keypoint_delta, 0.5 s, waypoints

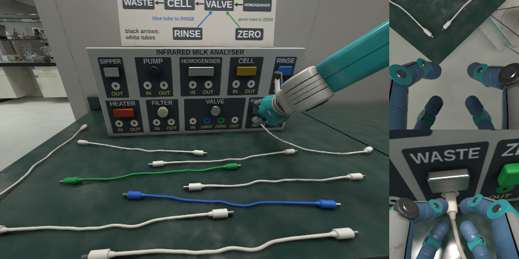R 223 193 494, 1 58 82, 69 59 -43, 22, tips 0 -17 123, 17 0 123, 0 18 123, -18 0 123. L -318 -71 137, 0 100 0, 100 0 8, 40, tips 0 27 123, 27 0 123, 0 -27 123, -27 0 123. Base. Head -5 26. Camera 270, 0 44 90, 100 0 0

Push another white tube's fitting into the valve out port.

R499493494497499502503504498t500500500i501500500m500500500r500500500 L500500500505499500496499500t500500500i500500500m500500500r500500500 E499500
